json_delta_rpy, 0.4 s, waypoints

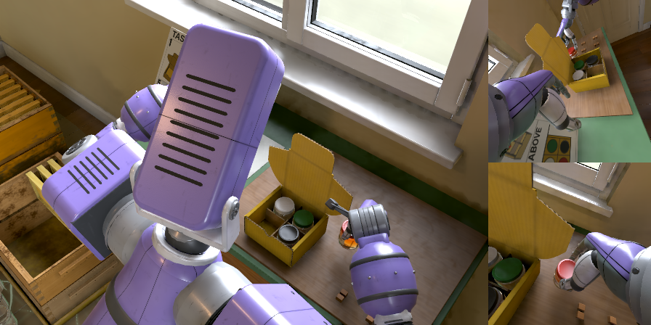R 539 -17 91, -3 29 -96, 99 12 0, 28, tips 15 17 125, 15 76 125, 7 44 63, -10 42 56. L 440 310 149, 0 0 -100, -51 86 0, 36, tips 15 -12 125, 15 -82 126, 6 -43 74, -10 -40 66. Base. Camera -141 -379 1071, 47 51 -72, 74 -67 0

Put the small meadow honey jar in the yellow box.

{"right": {"position": {"x": -33.3, "y": -8.9, "z": 20.5}, "rotation": {"roll": -0.2, "pitch": 0.0, "yaw": 5.2}, "grip": 0.14, "thumb": {"thumb_x": 1.7, "thumb_y": 20.6, "thumb_z": -4.0}, "index": {"index_x": 2.3, "index_y": -20.5, "index_z": -4.1}, "middle": {"middle_x": 0.0, "middle_y": 0.0, "middle_z": -0.1}, "ring": {"ring_x": 0.0, "ring_y": 0.0, "ring_z": -0.1}}, "left": {"position": {"x": -0.3, "y": -1.0, "z": 0.1}, "thumb": {"thumb_x": -0.3, "thumb_y": -0.1, "thumb_z": 0.0}, "index": {"index_x": 0.0, "index_y": -0.4, "index_z": 0.0}, "middle": {"middle_x": 0.0, "middle_y": -0.2, "middle_z": -0.3}, "ring": {"ring_x": -0.9, "ring_y": 0.2, "ring_z": 0.9}}, "base": {"forward": -0.7, "left": -0.3, "turn_left": 0.0}}
